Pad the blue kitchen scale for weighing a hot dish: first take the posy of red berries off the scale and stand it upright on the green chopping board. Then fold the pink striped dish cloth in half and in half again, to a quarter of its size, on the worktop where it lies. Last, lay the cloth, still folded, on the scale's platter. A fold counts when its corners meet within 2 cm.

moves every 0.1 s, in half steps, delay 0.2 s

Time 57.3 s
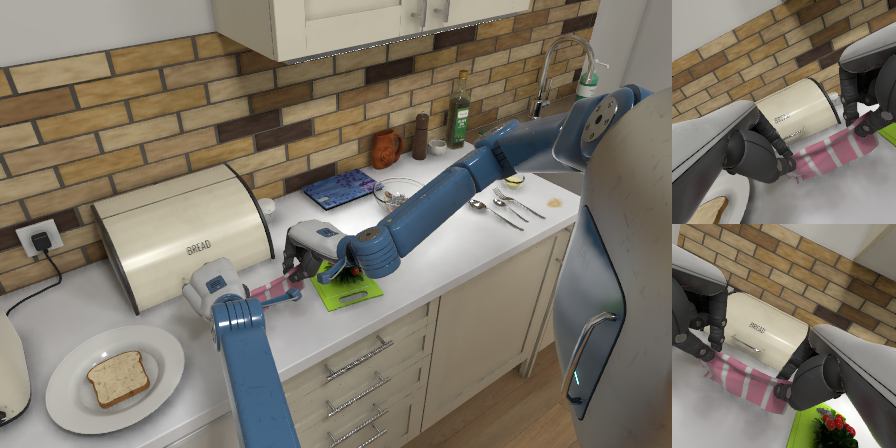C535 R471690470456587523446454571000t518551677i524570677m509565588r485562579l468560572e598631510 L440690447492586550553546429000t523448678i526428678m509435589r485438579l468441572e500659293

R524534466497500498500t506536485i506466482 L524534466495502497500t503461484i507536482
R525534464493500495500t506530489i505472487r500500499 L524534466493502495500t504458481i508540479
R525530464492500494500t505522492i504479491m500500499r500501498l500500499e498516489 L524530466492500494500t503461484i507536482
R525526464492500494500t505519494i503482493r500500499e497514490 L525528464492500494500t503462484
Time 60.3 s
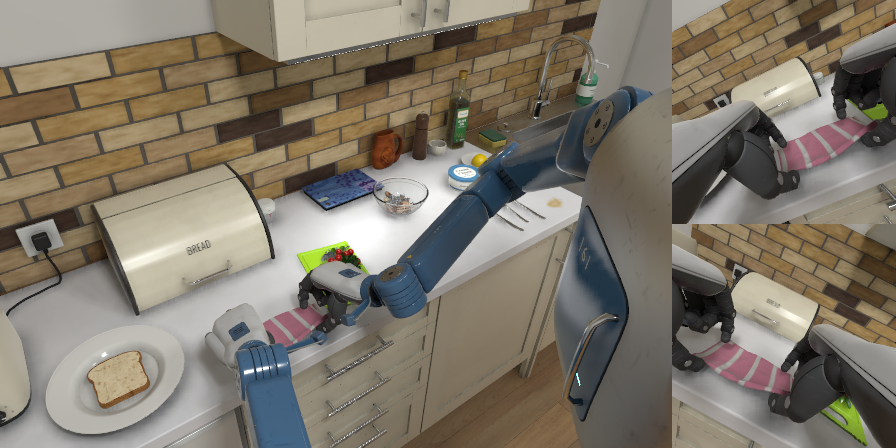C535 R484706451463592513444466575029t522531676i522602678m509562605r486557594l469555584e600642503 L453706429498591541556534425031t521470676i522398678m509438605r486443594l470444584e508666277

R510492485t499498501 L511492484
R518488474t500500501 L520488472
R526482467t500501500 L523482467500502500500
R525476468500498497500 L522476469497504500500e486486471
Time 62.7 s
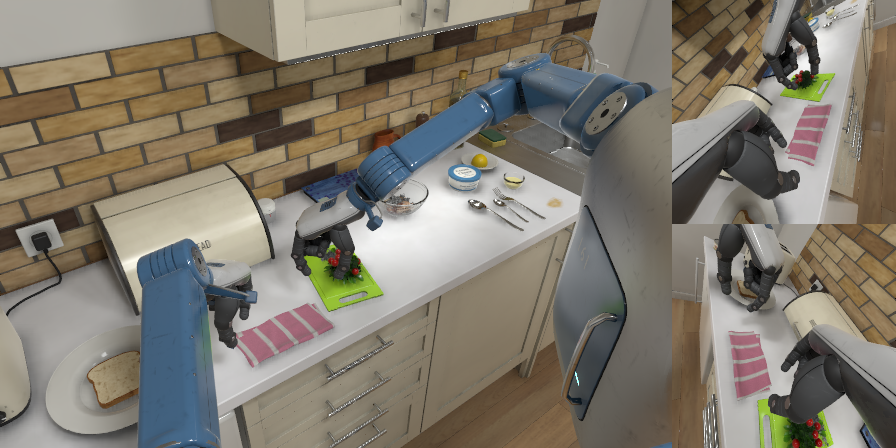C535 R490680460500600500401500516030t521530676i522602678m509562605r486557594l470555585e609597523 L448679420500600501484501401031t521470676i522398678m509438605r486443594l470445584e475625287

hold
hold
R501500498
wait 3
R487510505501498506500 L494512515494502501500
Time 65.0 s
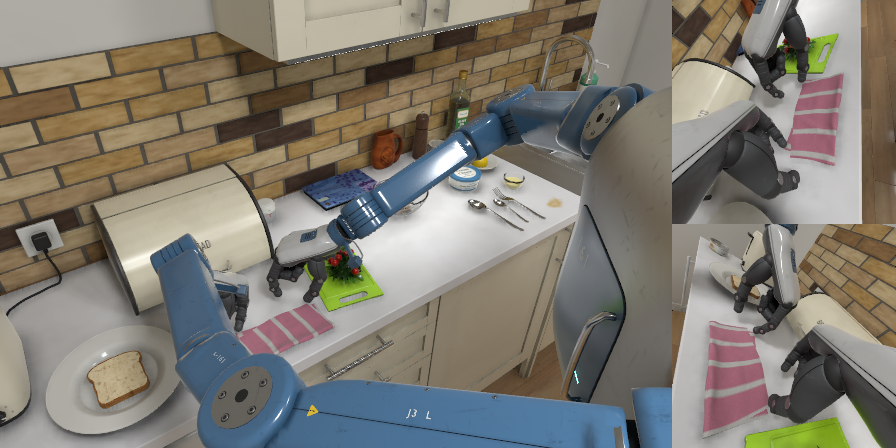C535 R471705468483598501402483508030t521530676i522602678m509562605r486557594l470555585e604613518 L438705438495598482475482405031t521470676i522398678m509438605r486443594l470445584e481617326

L502496494
hold
hold
L502496497
hold
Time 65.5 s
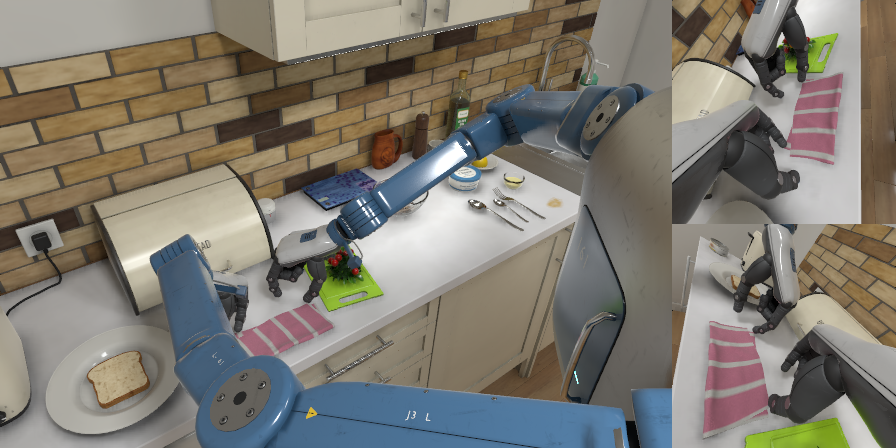C535 R471705468483598501402483508030t521530676i522602678m509562605r486557594l470555585e604613518 L438705437495598483475482405031t521470676i522398678m509438605r486443594l470445584e481617325

hold
R500504497 L502502497
R498510496 L504508498
R498514496 L504512498
R498512496 L503510500
R500506497 L502506497
hold
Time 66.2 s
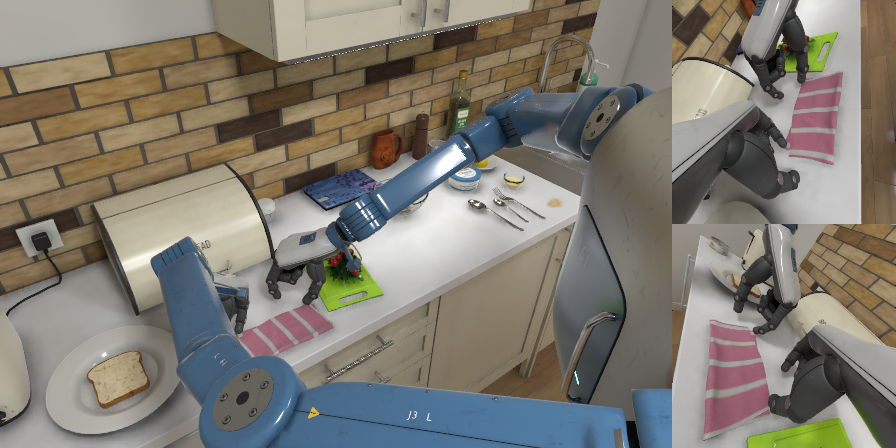C535 R470707468483599501402483508030t521530676i522602678m509562605r486557594l470555585e604615518 L438707437495598483475482405031t521470676i522398678m509438605r486443594l470445584e482618326

hold
L502500497
Rt501500501
Li499499501
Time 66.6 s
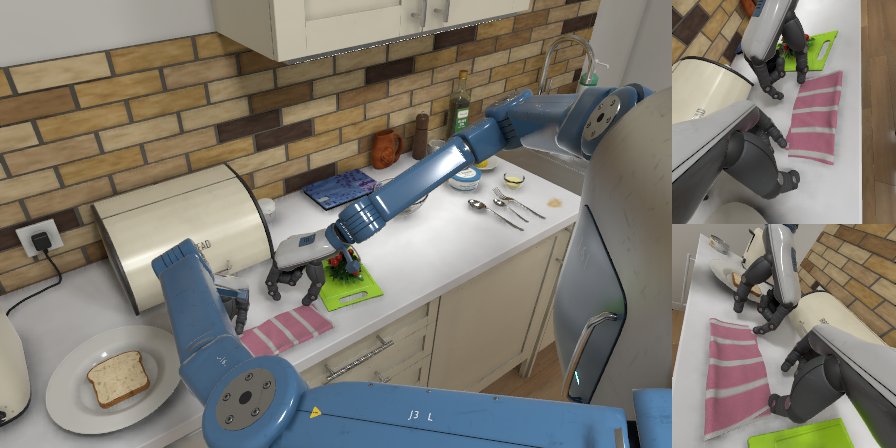C535 R470708468483599501402483508030t521531676i522602678m509562605r486557594l470555585e603616517 L438707437495598483475482405030t521470676i522398678m509438605r486443594l470445584e482619326

Li499499501
R502502497 L501502496
R504502498 L499502494
Rt501499500 L497502493
R504502501 L496502492i499498500
hold
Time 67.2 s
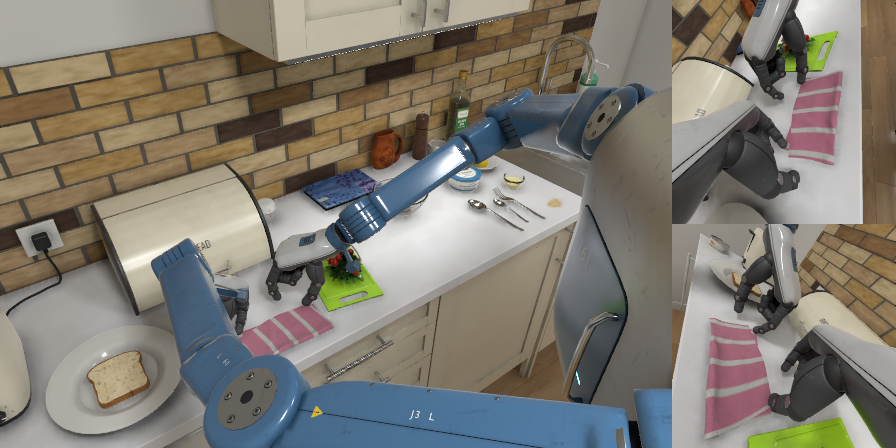C535 R471708468483599501402483508028t522532677i522602678m509562605r486557594l470555585e603615517 L438707437495598483474482405030t521470676i521399678m509438605r486443594l470445584e482619327

R506502499t500497500 L497502490
R506500499
R506500499t499496501 L497502490
R504500501 Li500499500
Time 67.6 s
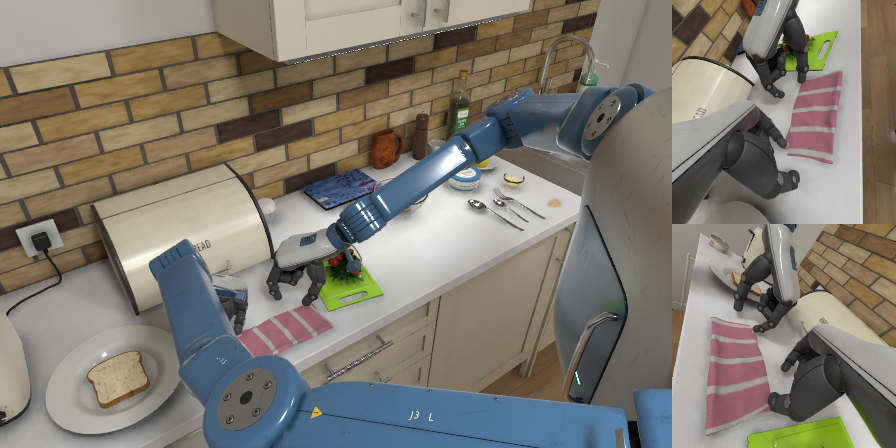C535 R471708468483599501402483508027t523533676i522602678m509562605r486557594l470555585e604615518 L437707437495598483474483405031t521470676i521397678m509438606r486443594l470445584e482619326

Rt498495501
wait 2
Rt498495500 L499502494i499501500
R506502499
Rt498495500 L497502493
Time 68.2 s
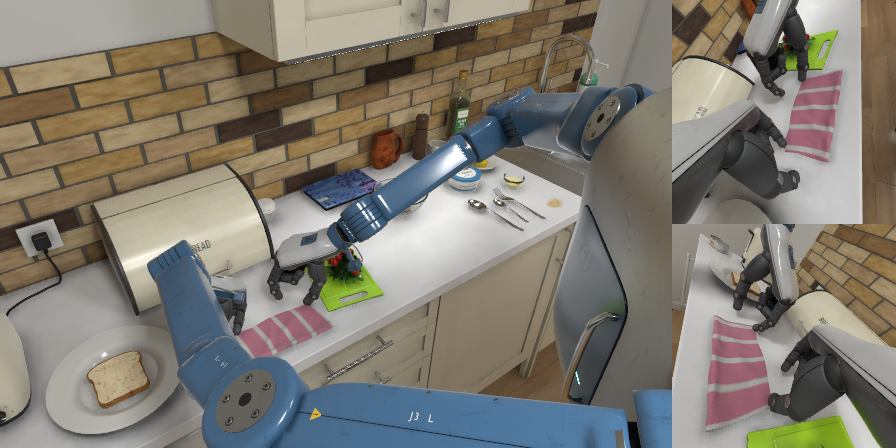C535 R471708469483599501402483509029t522532677i522602678m509562605r486557594l470555585e604615518 L437707437495598483475483405031t521470676i521397678m509438606r486443594l470445584e482619326

R504502501 Li500501500
R504502501 L499502492
L499502492
hold
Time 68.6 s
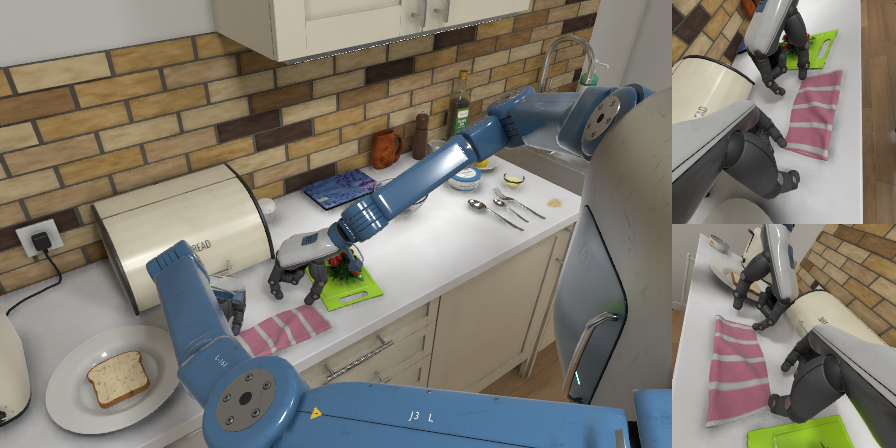C535 R472708469483599501402483509030t521531676i522602678m509562605r486557594l470555585e604614518 L437707436495598483474483405031t521470676i521397678m509438606r486443594l470445584e482619326

hold
Rt499496501
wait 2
R504492498t499490501i500504500 L501490496t500504500i500497500
R504480498t499489501i500505500 L502480494t500505500i500495500
R501470498501498498500t500490500 L506468492502502501500
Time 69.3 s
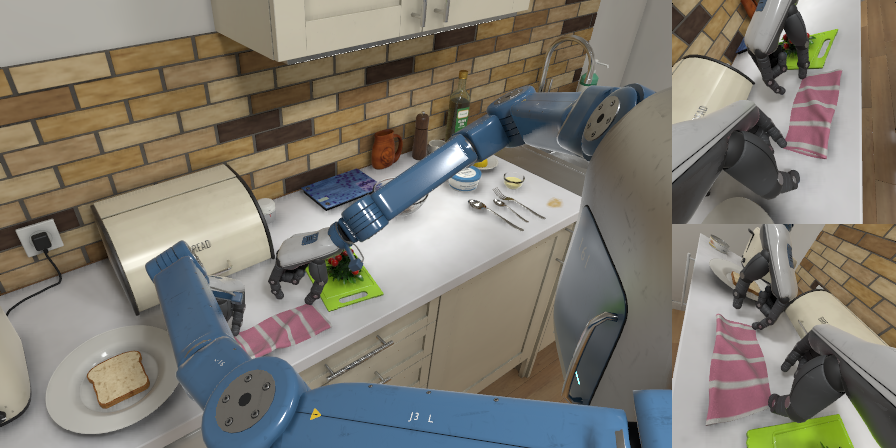C535 R472708469483599501402483509030t521531677i522603678m509562605r486557594l470555585e605614518 L436707436495598483475483405031t521470676i521397678m509438606r486443594l470445584e482619326

R500462497501494496500t501500499 L514462490504504501500
R500454497500490493500t501505499 L524454480512510501500e481494455
R501448496501488488500 L535448471516514502500e476500434
R500442497502486484500 L539444462519518501500e478504421
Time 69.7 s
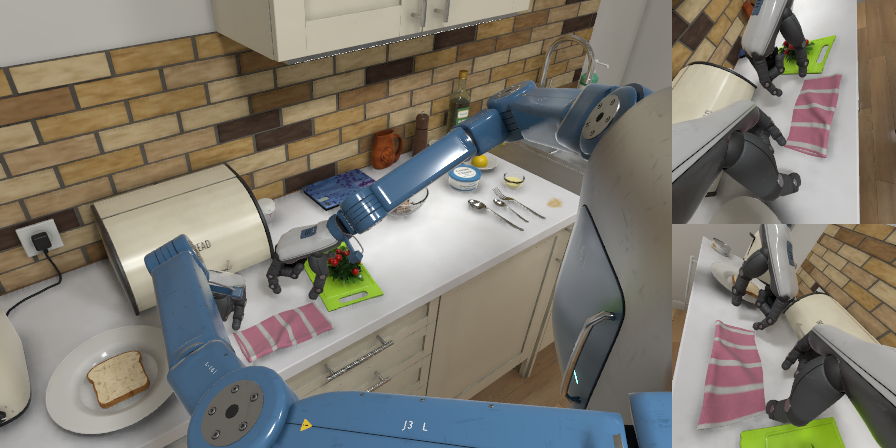C535 R472702469485599501401485506042t521522677i521607678m509562605r486557594l470555585e605611519 L437702435494599485473484405038t521474676i521393678m509438606r486443594l470445584e479618322

R498440496500484483500 L541444465520518499500
R500446497499484484500 L535452471516516499500
R501456498498488486500 L528466478511512498500
R501474498499492492500 L515480489
